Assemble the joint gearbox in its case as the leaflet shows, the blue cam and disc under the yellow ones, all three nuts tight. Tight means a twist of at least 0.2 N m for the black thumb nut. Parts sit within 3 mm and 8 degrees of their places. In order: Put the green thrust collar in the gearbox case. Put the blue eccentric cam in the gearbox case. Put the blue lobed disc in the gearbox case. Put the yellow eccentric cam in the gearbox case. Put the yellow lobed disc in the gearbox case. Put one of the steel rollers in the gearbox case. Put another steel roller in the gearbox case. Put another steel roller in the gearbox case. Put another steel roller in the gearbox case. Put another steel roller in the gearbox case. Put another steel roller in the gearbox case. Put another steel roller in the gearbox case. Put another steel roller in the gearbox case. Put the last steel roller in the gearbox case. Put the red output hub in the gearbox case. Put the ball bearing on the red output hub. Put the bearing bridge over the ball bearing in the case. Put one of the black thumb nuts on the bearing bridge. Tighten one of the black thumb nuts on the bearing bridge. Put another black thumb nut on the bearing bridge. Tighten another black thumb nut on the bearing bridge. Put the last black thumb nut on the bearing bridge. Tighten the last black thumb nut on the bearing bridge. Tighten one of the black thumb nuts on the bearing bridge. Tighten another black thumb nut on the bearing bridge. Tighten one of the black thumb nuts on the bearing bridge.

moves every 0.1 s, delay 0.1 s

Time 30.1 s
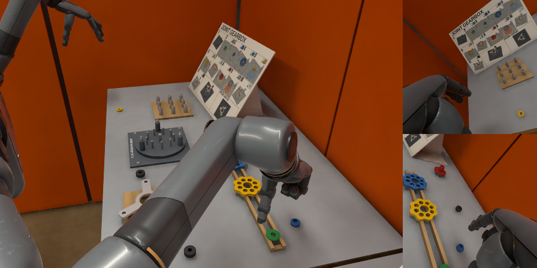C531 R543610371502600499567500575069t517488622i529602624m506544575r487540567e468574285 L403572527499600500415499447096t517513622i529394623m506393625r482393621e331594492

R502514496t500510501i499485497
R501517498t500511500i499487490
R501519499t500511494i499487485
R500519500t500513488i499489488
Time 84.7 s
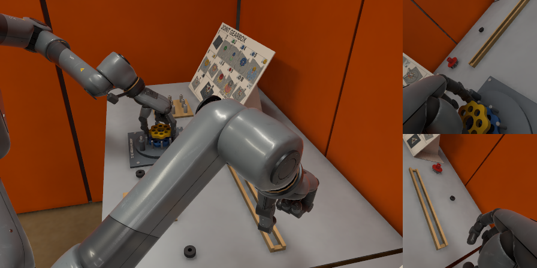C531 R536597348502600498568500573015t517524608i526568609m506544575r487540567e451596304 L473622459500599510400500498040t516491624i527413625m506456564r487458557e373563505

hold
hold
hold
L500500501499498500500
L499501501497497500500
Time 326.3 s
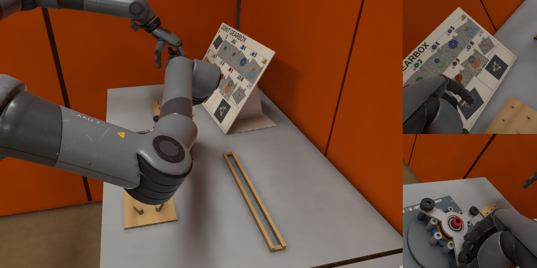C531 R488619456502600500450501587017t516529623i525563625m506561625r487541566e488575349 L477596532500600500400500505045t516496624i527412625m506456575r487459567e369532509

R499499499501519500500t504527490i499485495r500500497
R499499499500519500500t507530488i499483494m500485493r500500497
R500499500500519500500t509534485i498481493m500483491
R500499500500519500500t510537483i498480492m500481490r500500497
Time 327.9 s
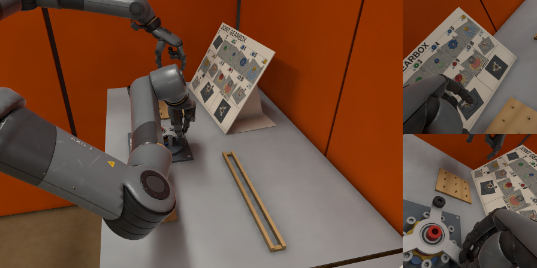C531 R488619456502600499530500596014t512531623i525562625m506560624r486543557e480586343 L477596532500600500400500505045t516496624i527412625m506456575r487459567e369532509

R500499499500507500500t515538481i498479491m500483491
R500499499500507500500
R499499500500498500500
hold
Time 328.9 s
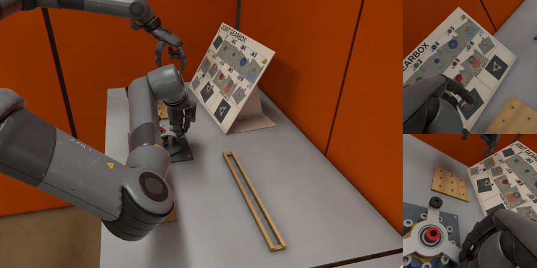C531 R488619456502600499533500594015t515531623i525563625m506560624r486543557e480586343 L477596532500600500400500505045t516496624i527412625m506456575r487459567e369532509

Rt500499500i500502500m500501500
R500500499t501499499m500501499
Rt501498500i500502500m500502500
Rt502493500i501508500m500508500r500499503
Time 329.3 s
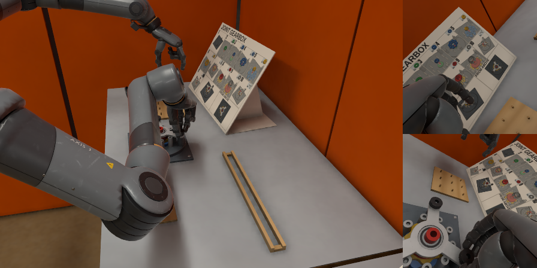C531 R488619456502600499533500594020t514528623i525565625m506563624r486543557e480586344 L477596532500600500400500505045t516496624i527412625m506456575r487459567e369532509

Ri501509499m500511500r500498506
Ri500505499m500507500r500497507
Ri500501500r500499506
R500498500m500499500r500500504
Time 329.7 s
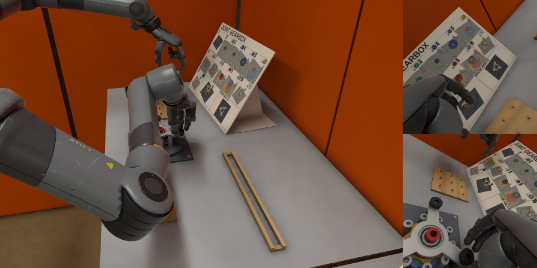C531 R488619456502600499533500594035t516522623i526573624m506573624r487540562e480586343 L477596532500600500400500505045t516496624i527412625m506456575r487459567e369532509

R500494500
R499489501500498500500t501500500i500499500
R496484504500494500500r500500501
R492484508500489500500
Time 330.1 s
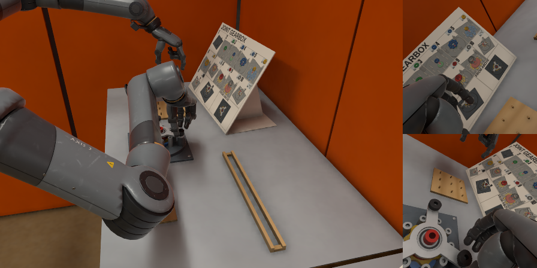C531 R487616457502600499531500595035t517521623i526572625m506572624r487540566e481584345 L477596532500600500400500505045t516496624i527412625m506456575r487459567e369532509

R489490512500483500500
R486496516500478500500
R483498518500474500500
R482499519500473500500
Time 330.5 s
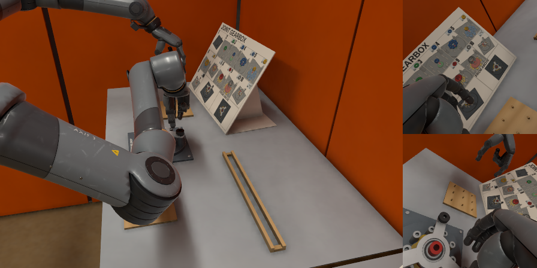C531 R482612462503600500504500600035t517521623i526572625m506572624r487540567e484580351 L477596532500600500400500505045t516496624i527412625m506456575r487459567e369532509

R481500520500472500500
R481500519500472501500
R482499519500473501500
R484499518500475500500
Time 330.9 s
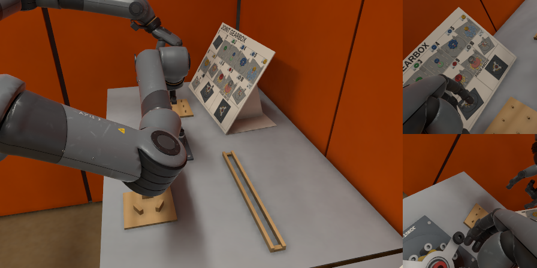C531 R474612470502600500462501593035t517521623i526572625m506572624r487540567e485574363 L477596532500600501400500505045t516496624i527412625m506456575r487459567e369532509

R486501514501479500500
R489505510501485500500
R494512506500491500500
R497515503500495500500
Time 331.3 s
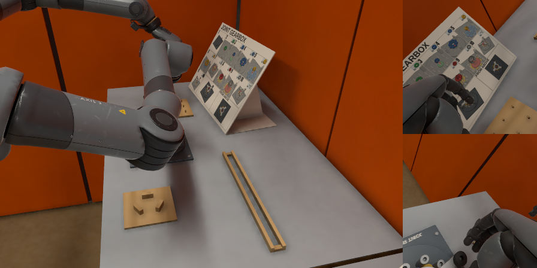C531 R468614476502600501438500578035t517521623i526572625m506572624r487540567e483572371 L477596532500600500400500505045t516496624i527412625m506456575r487459567e369532509

R499514501
R500509500
R500504499500500500500
hold
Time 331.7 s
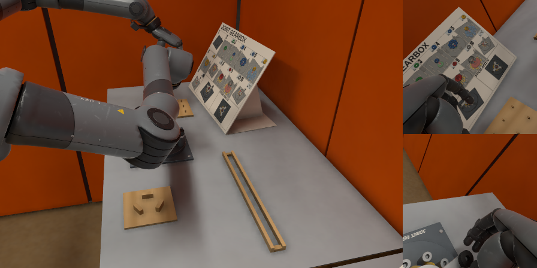C531 R468619476502600501436500577035t517521623i526572625m506572624r487540567e482573372 L477596532500600500400500505045t516496624i527412625m506456575r487459567e369532509

hold
hold
R501500500
R501501500
R501501500
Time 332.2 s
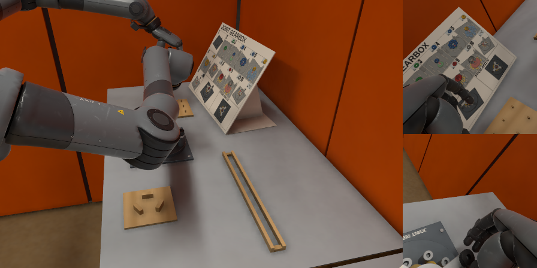C531 R468619476502600501436500577035t517521623i526572625m506572624r487540567e482574372 L477596532500600500400500505045t516496624i527412625m506456575r487459567e369532509

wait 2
Rt500502500i500497500m500498500
Rt500504500i500495500m500496500
Ri500495500m500496500
Rt500504500i500495500m500496500
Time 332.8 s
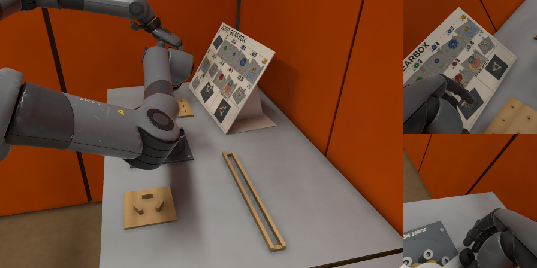C531 R468619476502600501436500577029t517523623i525569625m506569624r487540567e482574372 L477596532500600500400500505045t516496624i527412625m506456575r487459567e369532509

Rt500503500i500495500m500496500
Rt500503500i500495500m500496500
Rt500503500i499495500m500496500
Rt500503500i500500499m500496500
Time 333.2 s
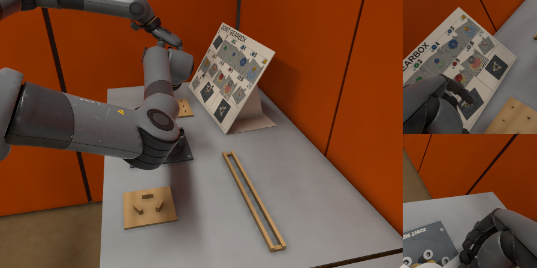C531 R468619476502600501436500577022t517527623i525564625m506565624r487540567e482574372 L477596532500600500400500505045t516496624i527412625m506456575r487459567e369532509

R500500500500501500500t500499500i500500499m500496500
R500500500500507500500t500506499i500494499m500498499
R500500499500515500500t502520494i499486497m500492496r500500498
R500500499500518500500t503529489i499483495m500488494r500500497
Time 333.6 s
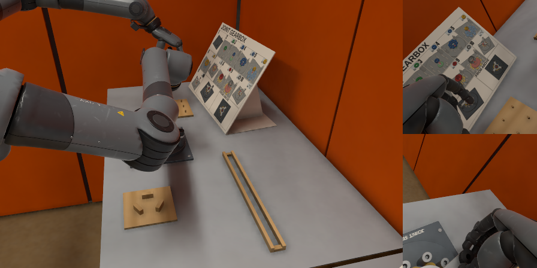C531 R468619476502600501442500581019t517528623i525563625m506562624r487540567e482574371 L477596532500600500400500505045t516496624i527412625m506456575r487459567e369532509

R501500500500519500500
R501500500500519500500t505528489i499484494m500487494r500500497
R501500500500519500500t507532487i498482493m500485493r500500497
R501500500500519499500t509535485i498480492m500483492r500500497
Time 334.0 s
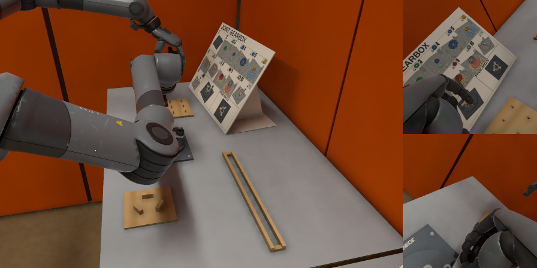C531 R468619477501600500470500595015t513530623i525561625m506562624r487541562e481578366 L476596532500600500400500505045t516496624i527412625m506456575r487459567e369532509

R501500500500519499500t510538482i498479491m500481491r500500497
R502500500500520500500t512538482
R502500500500519500500r500501497
R502500500500514499500t515538482
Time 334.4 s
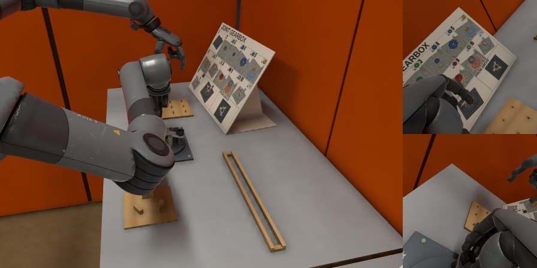C531 R467619477502600500498500600014t509530622i525560624m506562624r487541559e479583364 L476596532500600500400500505045t516496624i527412625m506456575r487459567e369532509

R502500500500510499500
R501500500500499500500t517538482m500481490r500501499
hold
Rt518539481r500501499
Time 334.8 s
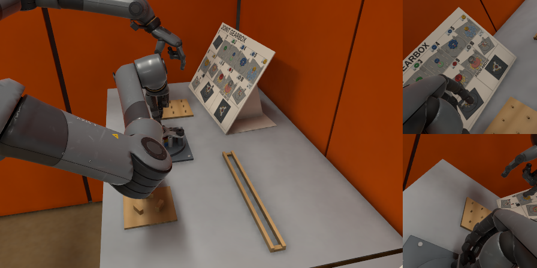C531 R467619477502600500500500600014t510530622i525559624m506561624r487542557e478583364 L477596532500600500400500505045t516496624i527412625m506456575r487459567e369532509

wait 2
Rt515534485i499483493m500484492
Rt507515496i499493498m500493497
Rt500499500i500501500m500501500
Rt500499500
Rt501499500i500502500m500501500
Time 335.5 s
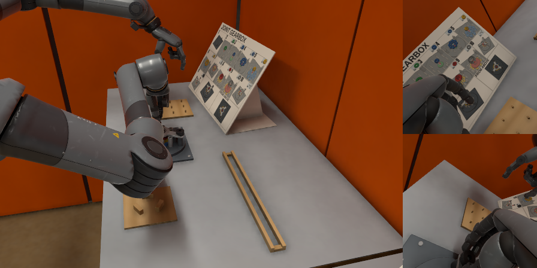C531 R467619477502600500500500600018t509528623i525561625m506563624r486543556e478583364 L476596532500600500400500505045t516496624i527412625m506456575r487459567e369532509

Rt501499500i500502500m500502500
Rt501496500i500504500m500504500r500500501
Rt504492500i501510499m500509500r500499505
Rt505494500i501510499m500507500r500497506
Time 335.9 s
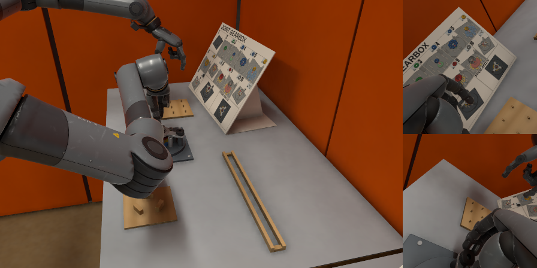C531 R468620477502600500501500600027t511524623i525567625m506568624r487542558e478583364 L477596532500600500400500505045t516496624i527412625m506456575r487459567e369532509

Rt505497501i501506500r500498507
Rt503500501i500501501r500499505
R499497500r500500504
R499493499t501501500i500499500
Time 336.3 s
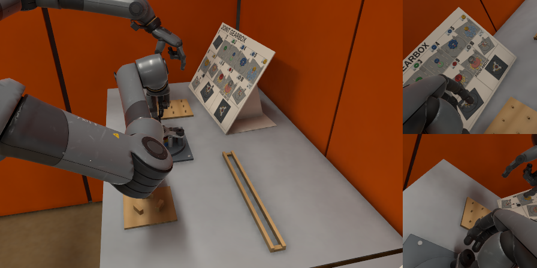C531 R468619477502600500501500600035t516521624i526572625m506572624r487540566e478583364 L477596532500600500400500505045t516496624i527412625m506456575r487459567e369532509

R501485497
R504477494
R510469487
R518466477
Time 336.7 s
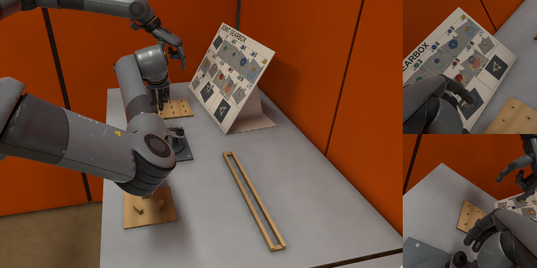C531 R469612475502600500501500600034t517521624i526572625m506572624r487540567e480581363 L477596532500600500400500505045t516496624i527412625m506456575r487459567e369532509

R525468467
R530473460
R534482456
R535489454
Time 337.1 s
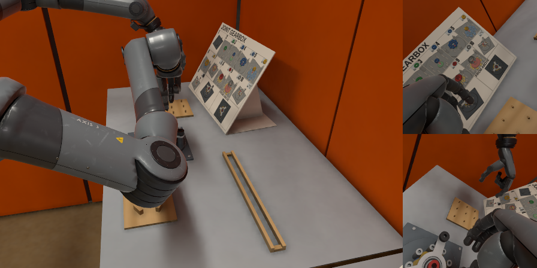C531 R482598458502600501501499600034t517522623i526572625m506572624r487540567e487577348 L477596532500600500400500505045t516496624i527412625m506456575r487459567e369532509

R535495453
R534499455
R530501460
R526501466499500500500
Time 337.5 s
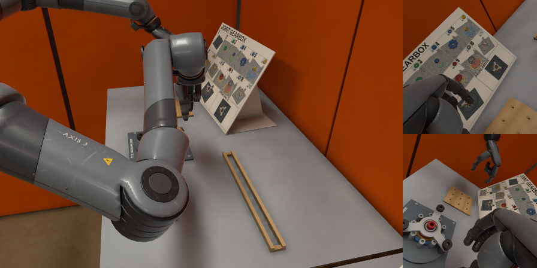C531 R496597439502600501501499600034t517522623i526572625m506572624r487540567e487574330 L477596532500600500400500505045t516496624i527412625m506456575r487459567e369532509

R518500476
R511500485
R505500493
R502500498
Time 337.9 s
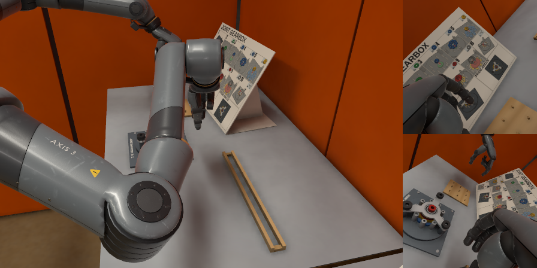C531 R502597432502600500501500600034t517522623i526572625m506572624r487540567e486573324 L477596532500600500400500505045t516496624i527412625m506456575r487459567e369532509

hold
hold
hold
hold
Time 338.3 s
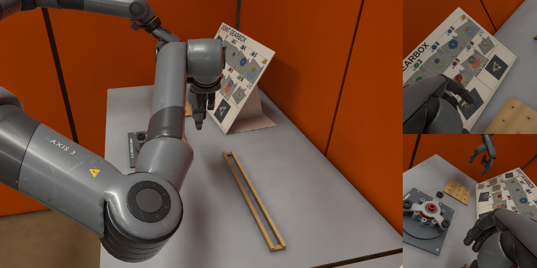C531 R502597432502600500501500600034t517522623i526572625m506572624r487540567e486573323 L477596532500600500400500505045t516496624i527412625m506456575r487459567e369532509

hold
hold
hold
hold
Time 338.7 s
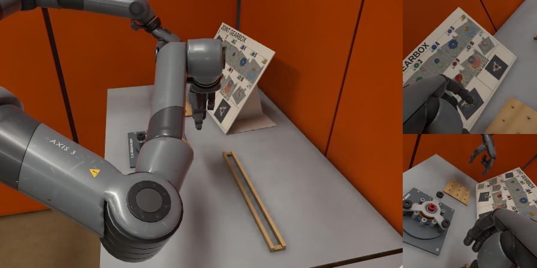C531 R502597432502600500501500600034t517522623i526572625m506572624r487540567e486573323 L477596532500600500400500505045t516496624i527412625m506456575r487459567e369532509

done
